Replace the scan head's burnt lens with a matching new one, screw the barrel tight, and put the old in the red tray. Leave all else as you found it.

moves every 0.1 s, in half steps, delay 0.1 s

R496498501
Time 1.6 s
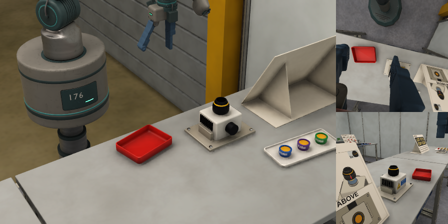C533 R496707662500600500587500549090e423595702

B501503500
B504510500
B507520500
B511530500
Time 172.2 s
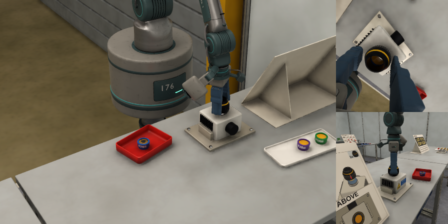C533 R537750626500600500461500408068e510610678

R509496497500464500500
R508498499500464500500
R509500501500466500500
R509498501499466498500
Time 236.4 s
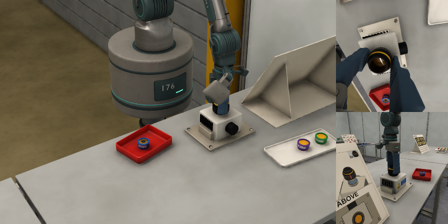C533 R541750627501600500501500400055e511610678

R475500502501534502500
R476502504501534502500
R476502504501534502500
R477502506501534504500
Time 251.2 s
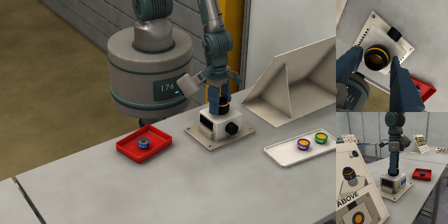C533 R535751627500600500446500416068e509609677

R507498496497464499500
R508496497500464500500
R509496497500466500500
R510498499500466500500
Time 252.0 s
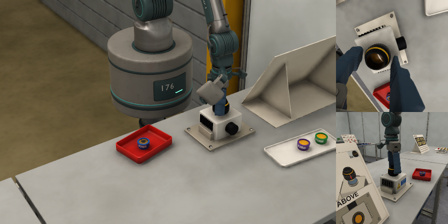C533 R539750625499600500497500400068e511611677

R510498503500466500500
R510498503500464500500
R510498503500464500500
R508498506500466500500
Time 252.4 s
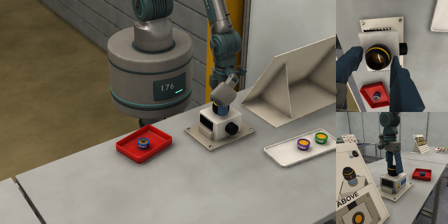C533 R541751625500600500525500403068e512611677

R509498508500466500500
R509498508499464498500
R506498506499464498500
R506498506500466500500
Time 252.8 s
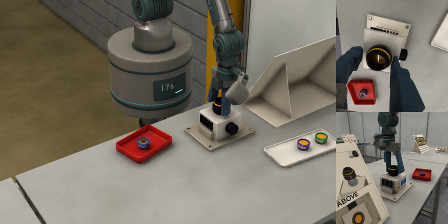C533 R543751626500600500550500413068e514611677

R507498508500466500500
R507498508500466500500
R505496509500464500500
R506496511500464500500
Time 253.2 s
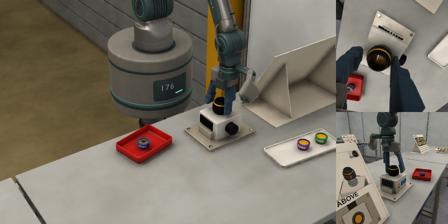C533 R545751628500600500574500432068e515611678

R506498511500466500500
R505498509500466500500
R503498509499464498500
R502496512499464498500
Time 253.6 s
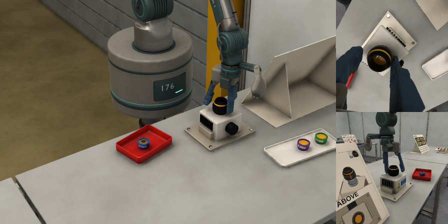C533 R546751629499600500588500452068e515611679

R502498512500466500500
R502498512502466499500
R502498512502464499500
R499498511500464500500
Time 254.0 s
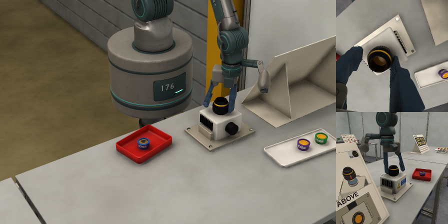C533 R547751632500600500597500477068e515610680

R499498511500466500500
R498498513500466500500
R498498513500464500500
R496498512500464500500
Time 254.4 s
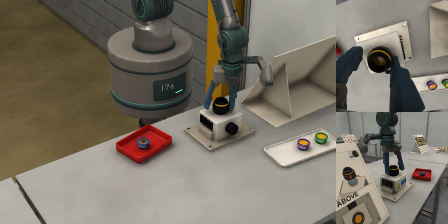C533 R547751634500600500600500505068e516609681

R495496510500466500500
R493498511500466500497
R491498510500472500500
R489498506503482501491
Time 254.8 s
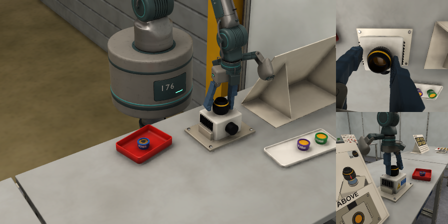C533 R547751636500600499595500532068e515609682

R490498501503490501500
R489498499500498500460
R489498499500502500460
R489498499500502500490
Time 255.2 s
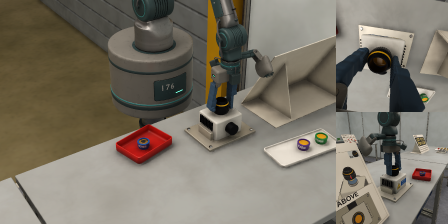C533 R547751636500600500591500541055e515608682

R489498499500502500490
R489498499500502500490
hold
hold
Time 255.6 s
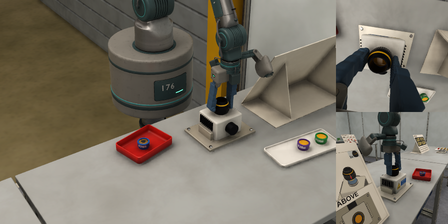C533 R547751636500600500591500540054e515608682

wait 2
R490498497500508500500
R492498496500518500500
R491498492500528500500
R491498492500534500500
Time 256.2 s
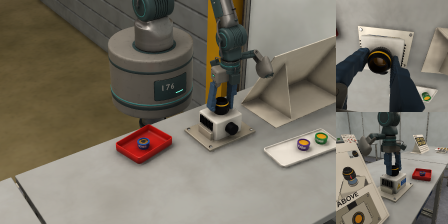C533 R547751636500600500594500535054e515608682

R490498491500538500500
R490498489500538500500
R490498489500538500500
R490498489500538500500
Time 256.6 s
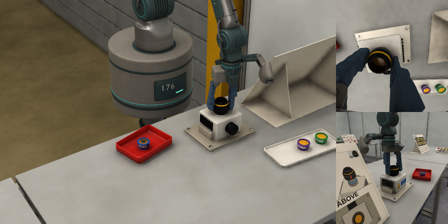C533 R547751634500600500600500510054e515609681

R488498489500538500500
R488498489500536500500
R486498490500536500500
R486498490500536500500
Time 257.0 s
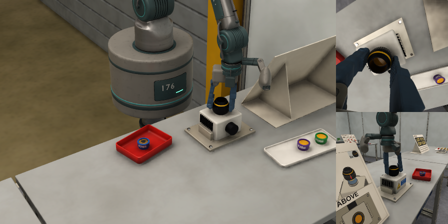C533 R547751632500600500598500482054e515610680

R486498490500536500500
R484498491500536500500
R484498491500536500500
R484498491500536500500
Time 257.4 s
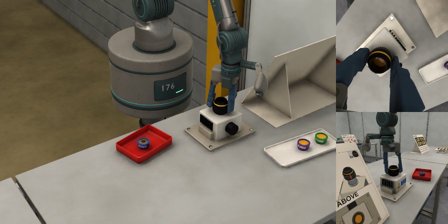C533 R546751631500600500589500455054e515610679

R482498491500536500500
R482498491501534502500
R480498492499534503500
R480498492499534503500
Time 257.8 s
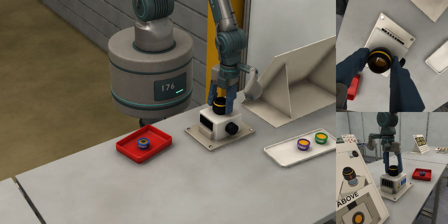C533 R545751629501600500574500432054e514610678

R481498494501528502500
R484498495501518502500
R486498496499508503500
R487498498
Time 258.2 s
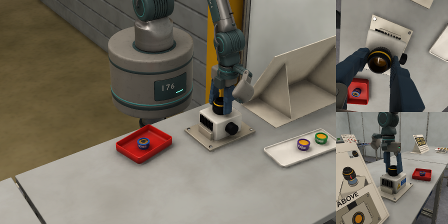C533 R544751628501600500557500418054e513610678

hold
hold
R487500498500506500500
R484500497500514500500
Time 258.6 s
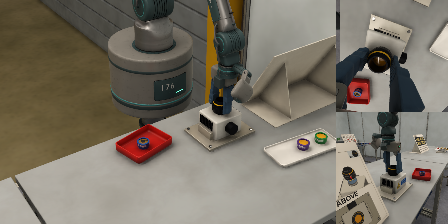C533 R544751628500600500556499417054e514610678

R482500496501522502500
R482500496501528502500
R480500496501532502500
R480500496501532502500
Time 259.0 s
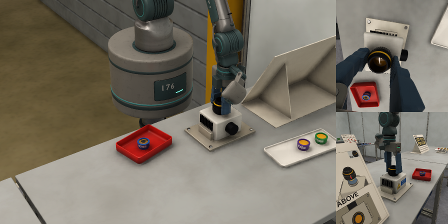C533 R543751627501600500538500408054e513610678

R480500496501532502500
R480500496501532502500
R480500498501532502500
R478500499501532502500
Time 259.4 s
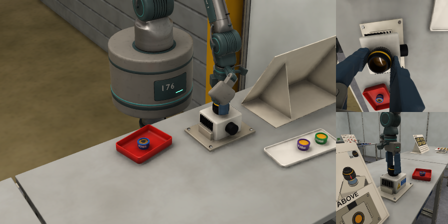C533 R541751627501600500513500401054e512610677

R478498499501534502500
R478498499501532502500
R481498500501524502500
R483498500501518502500
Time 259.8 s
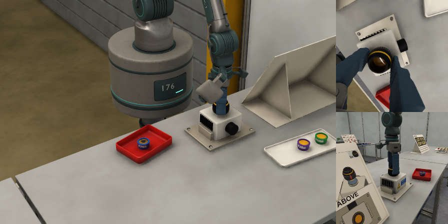C533 R539751627501600499488500401054e511610677

hold
hold
hold
R485498499501506502500
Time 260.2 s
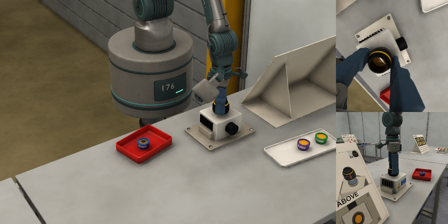C533 R539751627501600499481500402054e511610678

R483498500501516502500
R481498500501526502500
R480498503501532502500
R480498503501536502500
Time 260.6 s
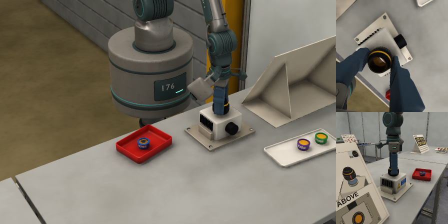C533 R538751627501600499466500406054e510610678

R480498503501536502500
R480498503501536502500
R480498505501536502500
R480498505503536501500
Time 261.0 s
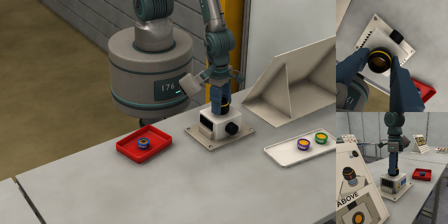C533 R536751628500600499439500421054e509609678

R480498505503536501500
R482498504501530502500
R484498501500520500500
R485498501500510500500
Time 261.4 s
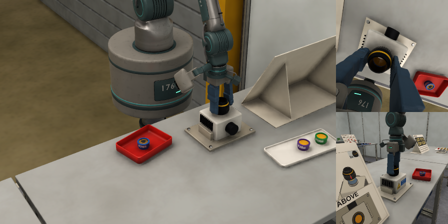C533 R535751629500600499424500435054e509609679

hold
hold
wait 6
R487496498503500501515
R487496498503500501513
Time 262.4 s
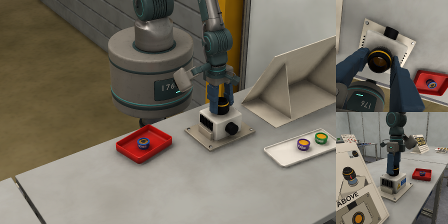C533 R535751629500600499422500437054e509608679

hold
hold
hold
R502500499500494500500
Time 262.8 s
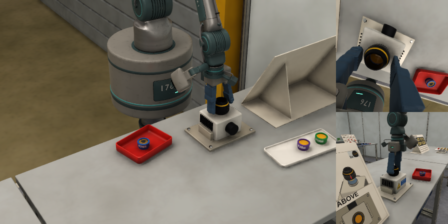C533 R533750629500600500422500437068e508608678

R501498496500484500500
R500498494500474500500
R504498492498468501500
R506498494498466501500
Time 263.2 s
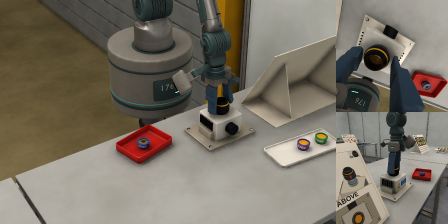C533 R533751628500600500430500429068e508609678

R506498494500464500500
R507498496500464500500
R508498497499464498500
R508496497499464498500
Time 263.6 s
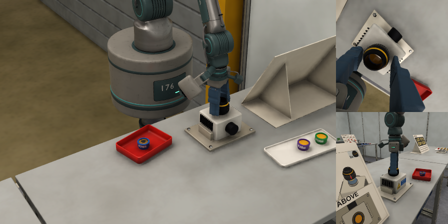C533 R535751626499600500452500412068e510610677

R508496497500466500500
R510498499500466500500
R510498499500464500500
R509498501500464500500
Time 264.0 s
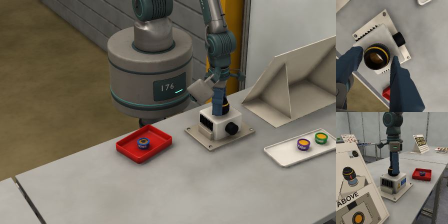C533 R537751625500600500477500403068e510610677

R509498501499466498500
R509498501499466498500
R509498501500464500500
R510498503500464500500
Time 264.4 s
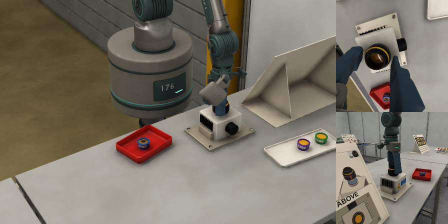C533 R539751625500600500504500400068e511611677

R508498506500466500497
R507498508500472500500
R505496509499480498491
R501496508
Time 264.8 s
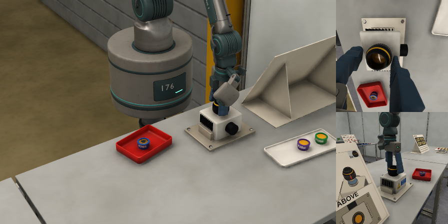C533 R541751626500600500529500404067e513611677

R498498505500498500500
hold
R499498503
hold
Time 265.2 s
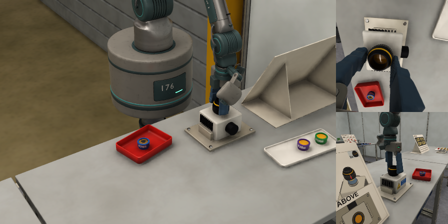C533 R541751626500600500534500406059e513611677

R499498503500500500460
R499498503500500500460
R499498503500500500460
R499498503500500500490
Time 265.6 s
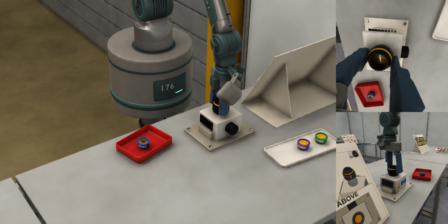C533 R541751627500600500534500406055e513611677

R499498503500500500490
R499498503500500500490
hold
hold
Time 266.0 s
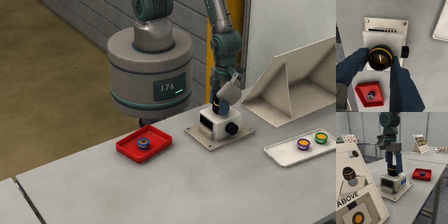C533 R541751627500600500534500406055e513611677

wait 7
R499498503500506500500
R496498501500510500500
R496498501500516500500
R494498500500522500500
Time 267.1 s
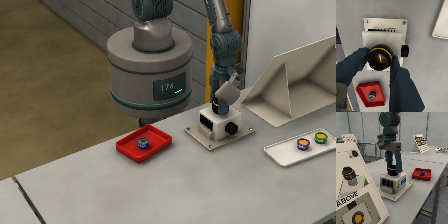C533 R541751627500600500529500404055e512611677

R494498500500524500500
R494500500500522500500
R496500499500518500500
R496500499500514500500
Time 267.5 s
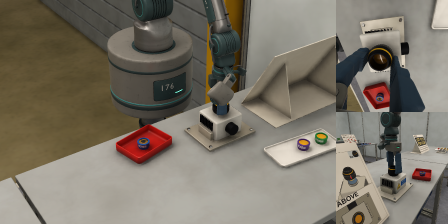C533 R540751627500600500515500401055e512610677

hold
R497500499498504501500
hold
hold
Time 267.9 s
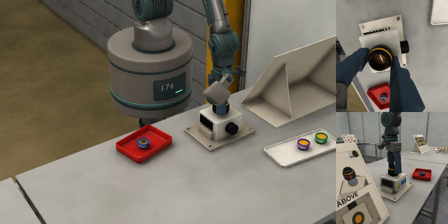C533 R539751627500600500509500400055e512610677

hold
hold
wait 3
R497500499500510500500
R496500499500520500500
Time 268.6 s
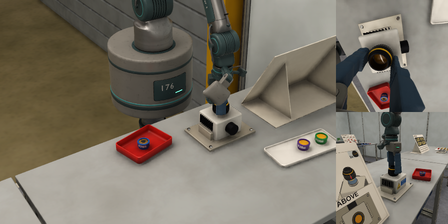C533 R539751627500600500507500400055e512610677

R494500500500524500500
R494500500500524500500
R494500500500526500500
R492500501500526500500
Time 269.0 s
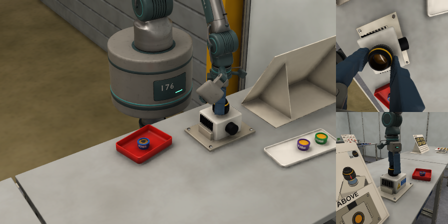C533 R538751627500600500492500400055e511610677

R494500500500518500500
hold
hold
hold
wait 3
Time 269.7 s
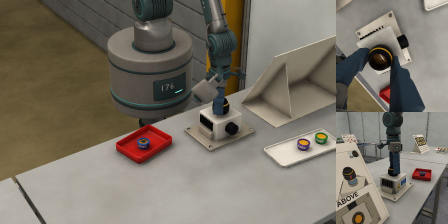C533 R537751627500600501483501401055e511610677

hold
R497500499498510501500
R496500499498518501500
hold
hold
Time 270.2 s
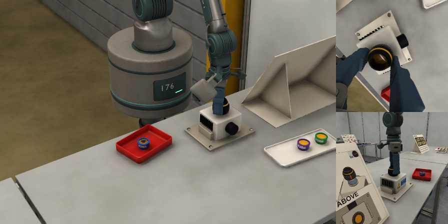C533 R537751627500600500478500402055e511610677

hold
R499500498
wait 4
R499500498499502498514
R499500498499502498510
